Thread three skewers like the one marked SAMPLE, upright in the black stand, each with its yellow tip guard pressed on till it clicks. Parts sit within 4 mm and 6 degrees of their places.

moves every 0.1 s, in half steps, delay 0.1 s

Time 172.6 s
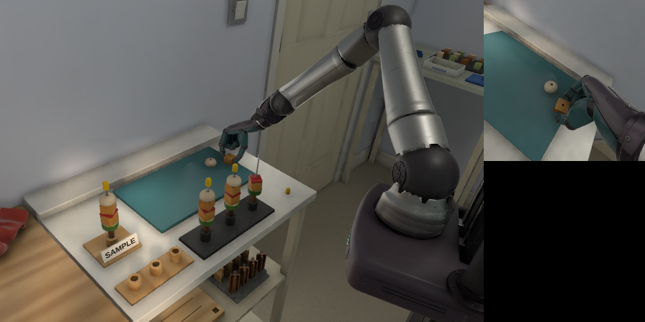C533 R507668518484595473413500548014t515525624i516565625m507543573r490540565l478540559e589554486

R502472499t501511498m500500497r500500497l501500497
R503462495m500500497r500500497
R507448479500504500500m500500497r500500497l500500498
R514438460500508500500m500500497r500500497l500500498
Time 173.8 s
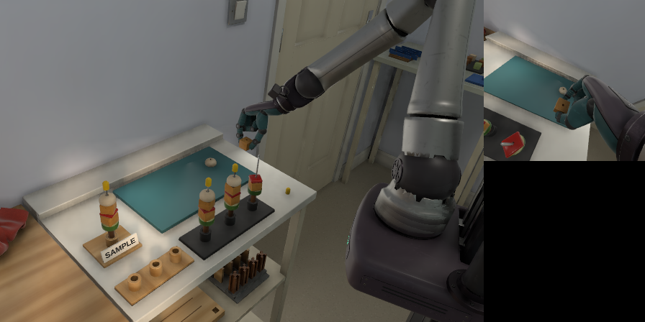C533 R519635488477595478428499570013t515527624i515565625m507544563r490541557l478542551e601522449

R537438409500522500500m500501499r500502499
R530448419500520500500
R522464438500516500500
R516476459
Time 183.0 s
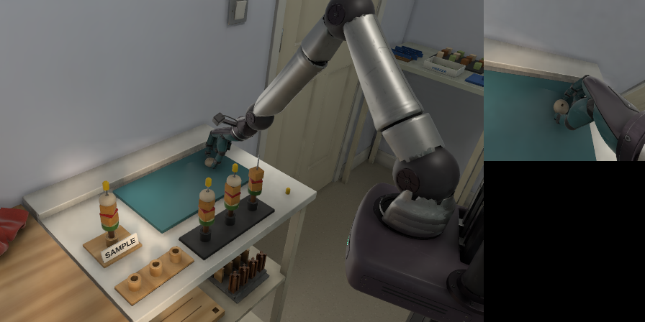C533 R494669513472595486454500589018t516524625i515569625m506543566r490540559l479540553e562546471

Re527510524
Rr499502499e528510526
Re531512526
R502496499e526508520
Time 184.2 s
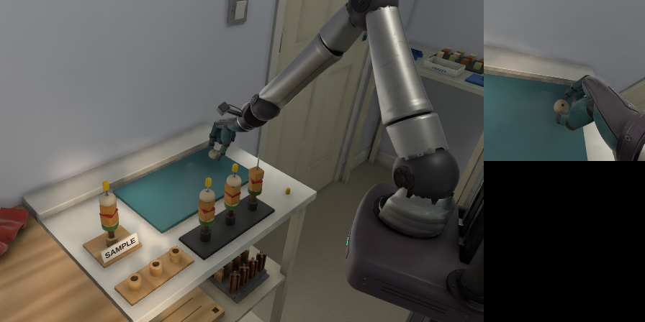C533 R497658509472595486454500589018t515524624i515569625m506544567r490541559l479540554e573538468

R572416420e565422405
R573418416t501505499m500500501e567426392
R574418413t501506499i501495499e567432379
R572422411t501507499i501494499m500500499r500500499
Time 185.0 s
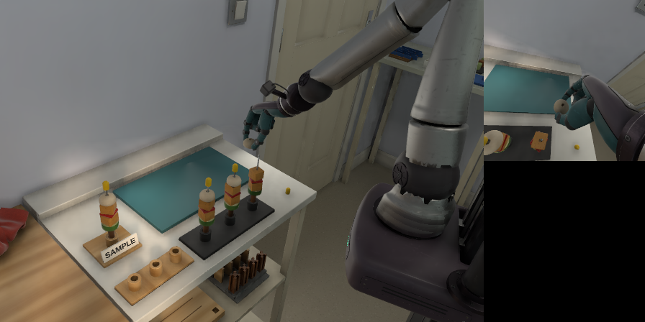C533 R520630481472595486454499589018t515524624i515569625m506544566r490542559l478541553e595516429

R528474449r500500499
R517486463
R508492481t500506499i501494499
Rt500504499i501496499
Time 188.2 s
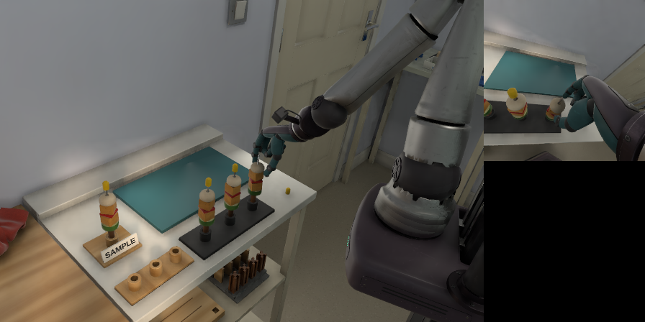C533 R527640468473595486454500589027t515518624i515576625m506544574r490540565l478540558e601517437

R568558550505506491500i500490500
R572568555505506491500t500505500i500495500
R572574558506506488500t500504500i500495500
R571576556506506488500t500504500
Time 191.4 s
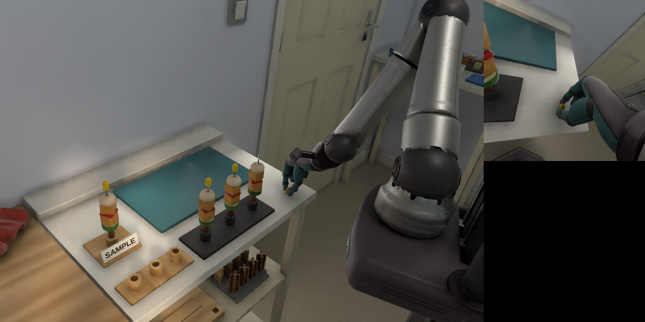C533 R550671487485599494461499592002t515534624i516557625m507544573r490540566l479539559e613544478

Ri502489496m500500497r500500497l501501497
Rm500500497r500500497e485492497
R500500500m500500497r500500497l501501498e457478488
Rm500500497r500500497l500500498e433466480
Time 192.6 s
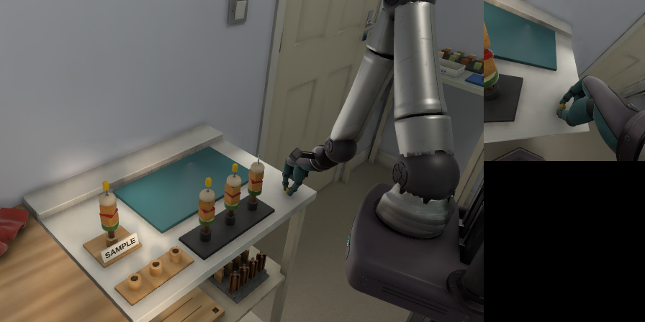C533 R550671487485599494461499592001t515534624i516557625m507544564r490542556l478541551e587535469

Re426492465
Re424496463
Re426500462
Re426504462
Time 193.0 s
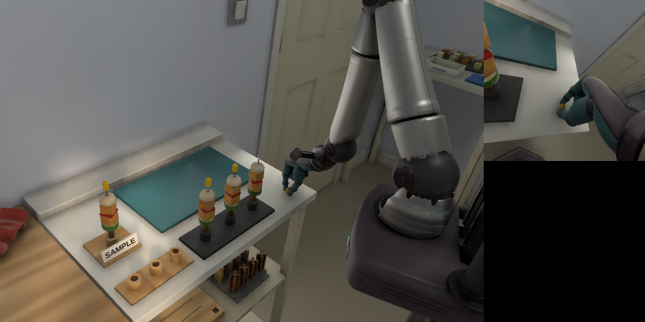C533 R550671487485599494461499592002t515534624i516557625m507545563r490543556l478542551e574534463

Re425506460
R502498499e429508459
R502492499e454502465
R502484499e485490471
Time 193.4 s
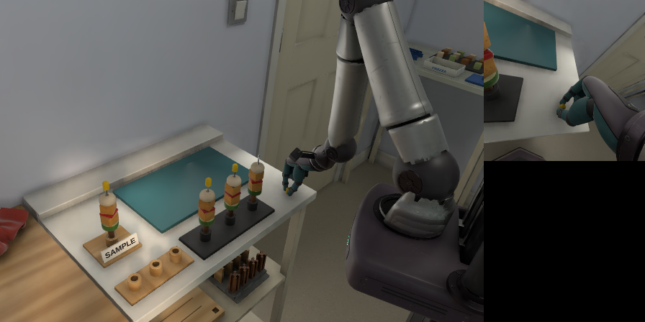C533 R550671487485599494461500592002t515534624i516557625m507545563r490543556l478542551e562535456

R503474500
R500462497
R490444490500498500500t503512497
R475428482500494500500
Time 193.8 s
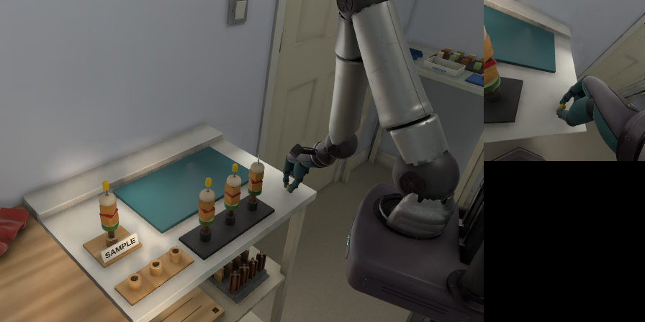C533 R550668487485599494461499592002t515534624i516557625m507545563r490543556l478542551e561532451

R461412470499490498500
R450402460499486498500
R441394455500484500500
R437392450500484500500
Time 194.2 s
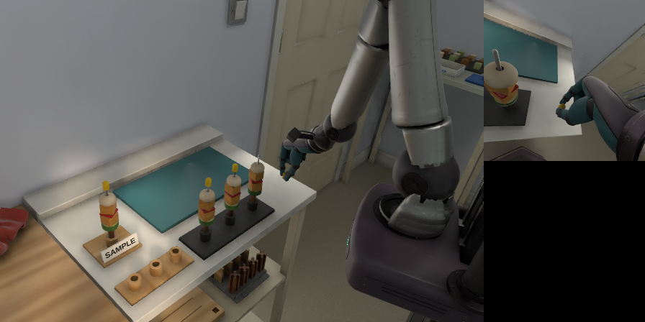C533 R544654483486599493457500590001t517535624i516557625m507545563r490543556l478542551e573520435

R436394452500484500500
R434400450500484500500
R440410453500486500500
R445424457500488500500
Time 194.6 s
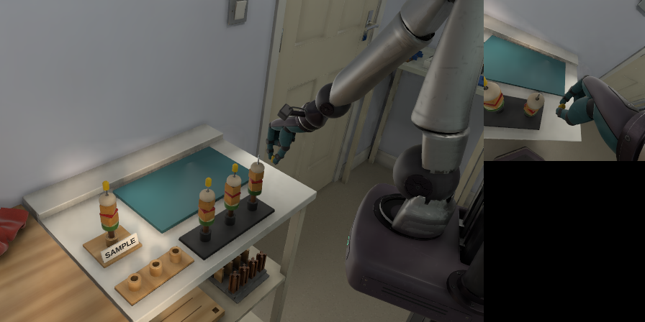C533 R533636475487599493449500586001t517535624i516557625m507545563r490543556l478542551e591514417

R460448466500492500500
R472468474500494500500
R483484485
hold
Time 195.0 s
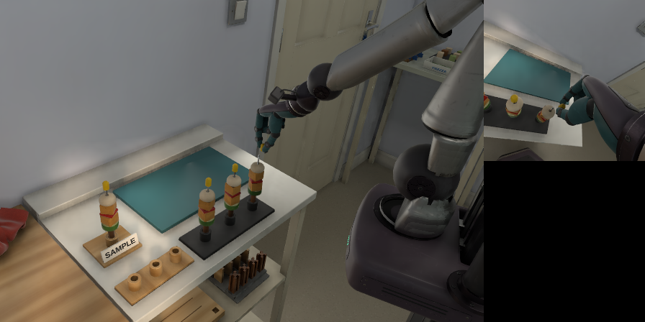C533 R525625469488599492444499583001t517535624i516557625m507545563r490543556l478542551e600514412

hold
hold
hold
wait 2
R503502500t500512496
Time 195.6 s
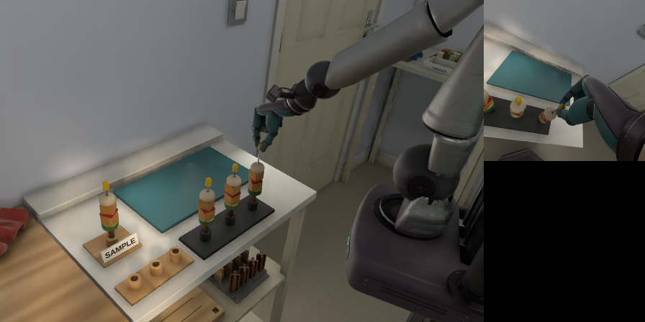C533 R524624468488599492443500582001t517535624i516557625m507545563r490543556l478542551e601514412

hold
hold
R501500502
hold
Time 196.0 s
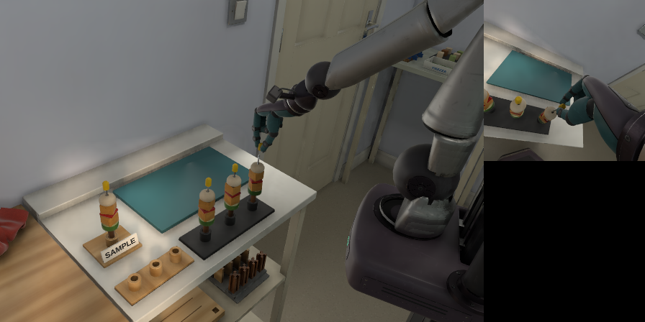C533 R524625468488599492443500582001t516535624i516557625m507545563r490543556l478542551e600514412

hold
R500500497496500501500
R498500494493500501500i502488496
R497502493490500500500t502513496
R497506493490500498500
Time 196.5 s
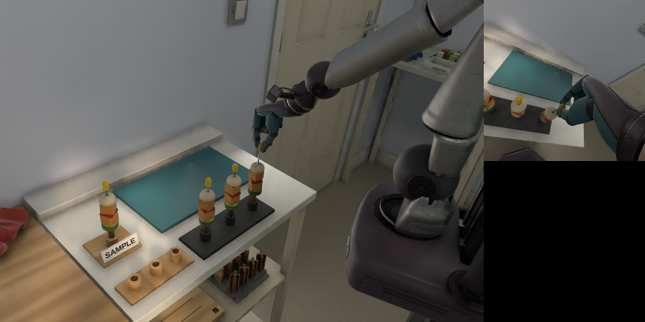C533 R524625467487599490443501582001t516535624i516557625m507545563r490543556l478542551e600514412

R498510494
R499512496
R502514499498500501500
R502516499
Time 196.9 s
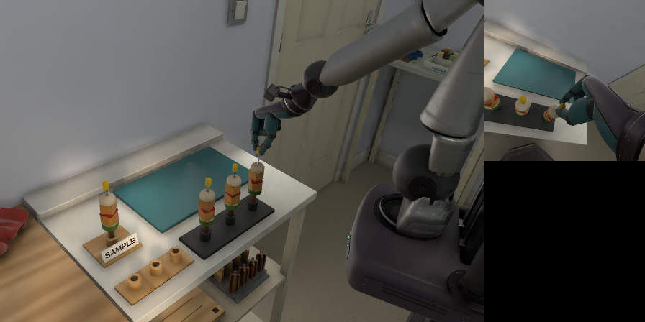C533 R523626466489598486443505582001t516535624i517557626m507545563r490543556l478542551e598514413

R501516502
R501514502
R501512502
R503508500
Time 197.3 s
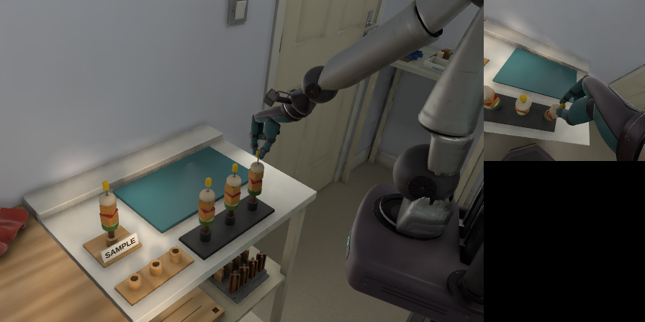C533 R523629466488598486443505582001t516535624i517557626m507545563r490543556l478542551e596514414

R502506499
R502504499
R502500499
R503496500
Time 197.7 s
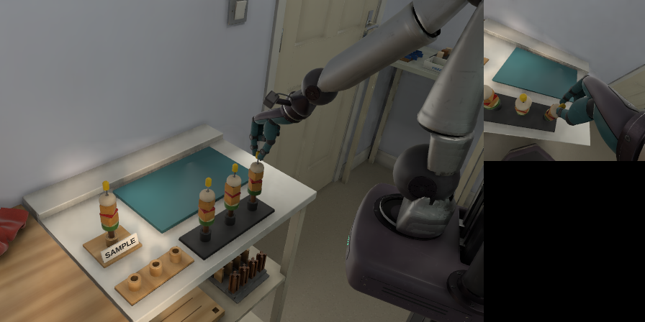C533 R523630466488598486443505582001t517535624i517557626m507545563r490543556l478542551e595514415

R503492500
R501488502
R501488502
hold
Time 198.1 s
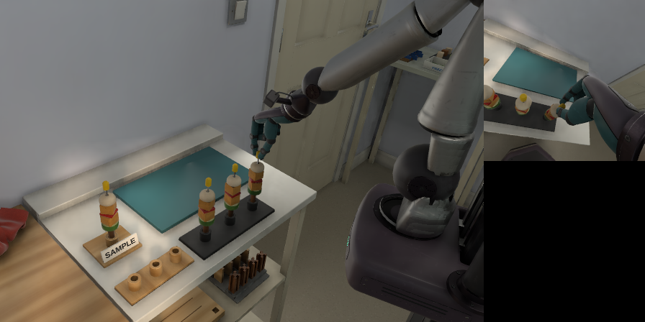C533 R523629466488598486443505582001t517535624i517557626m507545563r490543556l478542551e596514414

hold
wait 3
R502502499
R502506499t501509497i501491497
R502508499t500503499i500497499
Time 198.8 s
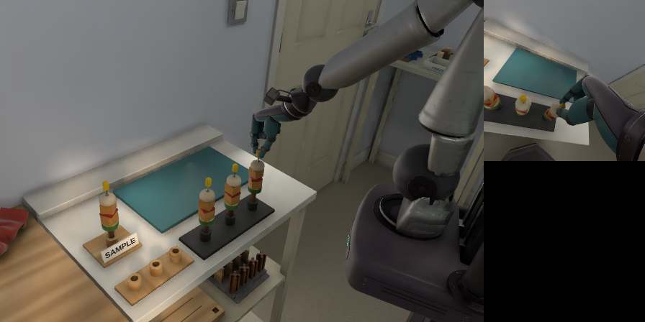C533 R523628466488598486443505582001t517535624i517557626m507545563r490543556l478542551e597514414

R501506502t500499500i500501500
Rt500497500i500503500
Rt500495500i500505500
Rt499494500i499507500m500498503r500498504l501498503
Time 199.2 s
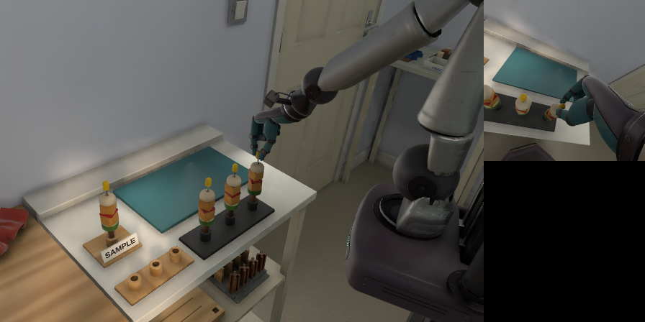C533 R523629466488598485443505582004t516533624i516559626m507545563r490543556l478542551e596514414

Rt499497500i499505500m500499503l500499503
Ri499502500m500499507r500498506l500498505
Rm500500505l500499503
Rr500500504
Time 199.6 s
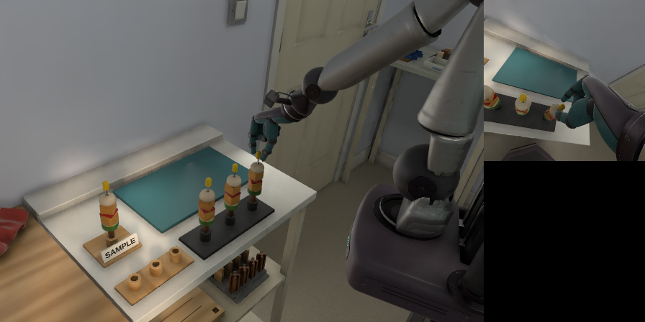C533 R523629466488598486443505582011t515528624i515566626m507544567r490541560l478540555e596514414

Rm499500502r500500502l501500502e495500494
Rm499500502r500500502
Rm500500502r500500502
Rm500500502l500500502
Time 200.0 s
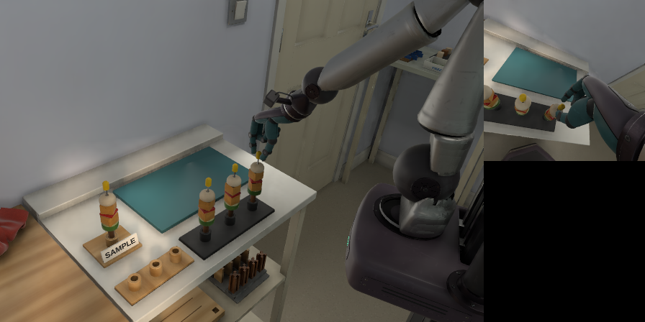C533 R523629466488598485443505582011t515529624i515566626m506543571r490541564l479539558e595514414

Rm500500502e494500492
Rm500500502
hold
Re491500489
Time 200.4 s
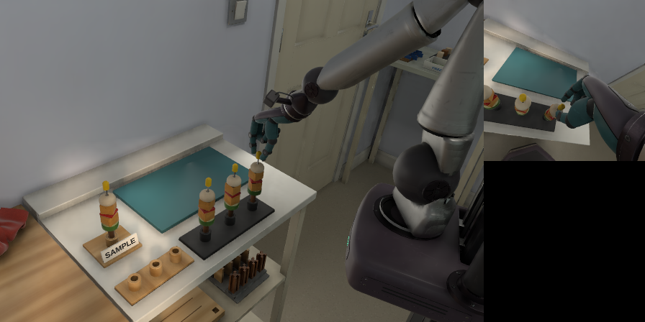C533 R523629466488598485443505582011t515529624i515566626m506543573r490541566l478539560e595514413

hold
Re489500486
hold
Re488502484
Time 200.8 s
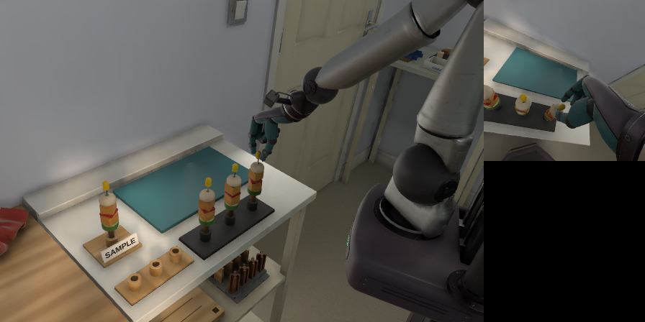C533 R523629466488598485443505582011t515529624i515566626m506543574r490541566l478539560e593514411

hold
Re485502481
hold
Re481502479
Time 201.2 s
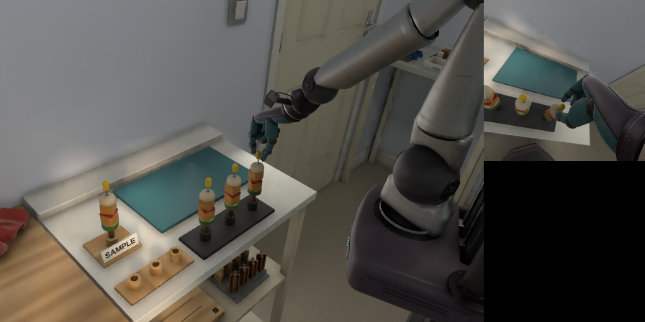C533 R523629466488598485443505582011t515529624i515566626m506543574r490541566l478539560e592514409

Re480504478
Re477504475
Re477506475
Re476506473
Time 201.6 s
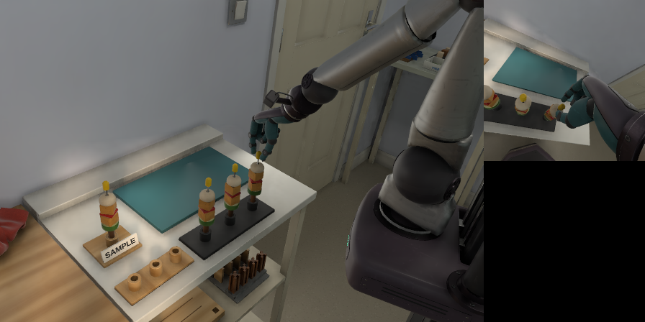C533 R523629466488598486443505582011t515529624i515566626m506543574r490541566l478539560e588515405

R506496501t500492500i500507500e478506469
R514486504t500486500i500513500e493506469
R528474506e506506459
R545466502e509512434
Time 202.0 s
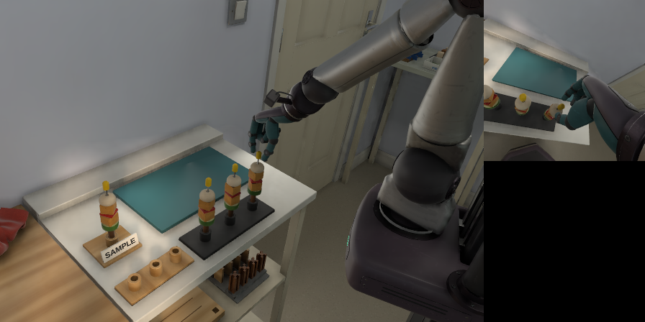C533 R524628466488598486443505582022t515521625i515572626m506543574r490541566l478539560e585516400

R559460494e503522408
R570458482e490536382
R577454477e470554370
R577456474e452566372
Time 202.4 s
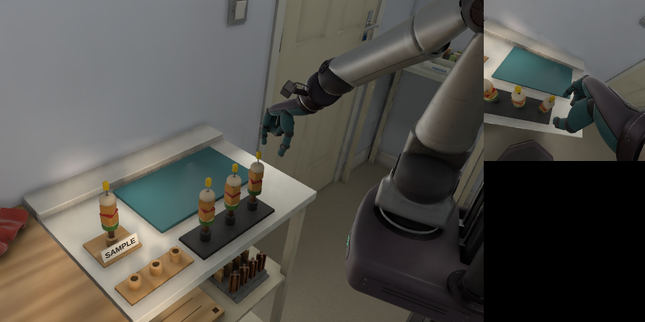C533 R533622465488598486443505582031t515515624i515579626m506543574r490541566l478539560e585519386

R571460474e439572392
R556470481e444560424
R540480486e458542454
R523490494e475522479
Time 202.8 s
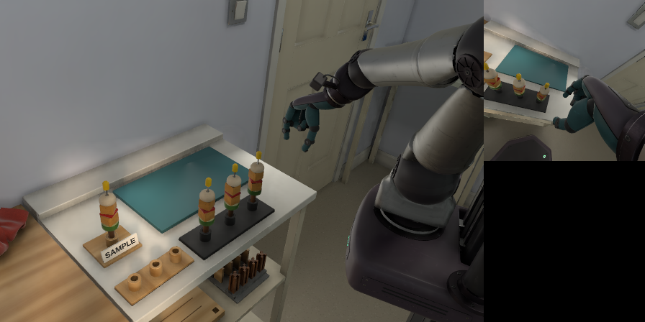C533 R545615461487598486443504582032t515515624i515579626m506543574r490541566l478539560e577531366

Re488510494
hold
hold
hold
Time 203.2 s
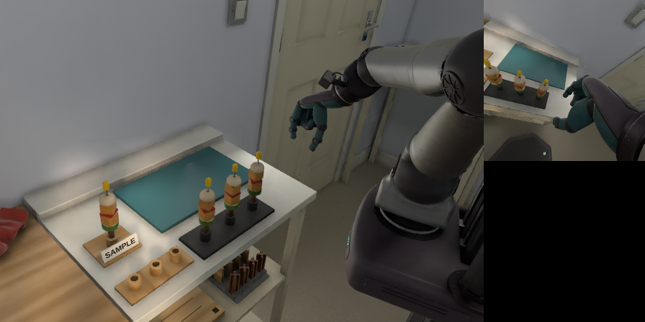C533 R547614459488598486443505582032t515515624i515579626m506543574r490541566l478539560e574533363

hold
R502500503
R504500505
hold
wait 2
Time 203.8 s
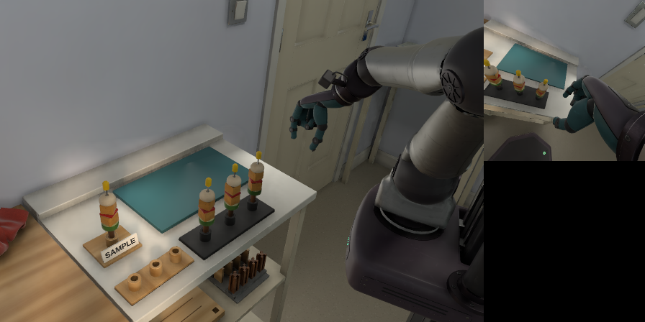C533 R548614460488598486443505582032t515515624i515579626m506543574r490541566l478539560e574533364

hold
hold
hold
hold
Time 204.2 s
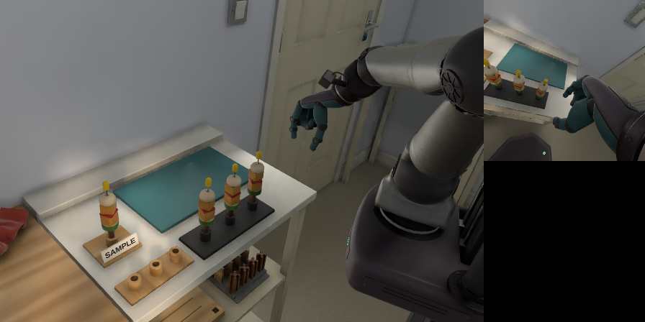C533 R548614460488598486443505582032t515515624i515579626m506543574r490541566l478539560e574533364

hold
hold
hold
hold
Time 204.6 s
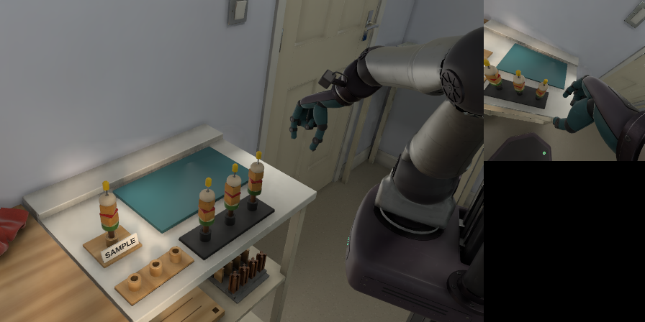C533 R548614460488598486443505582032t515515624i515579626m506543574r490541566l478539560e574533364

done
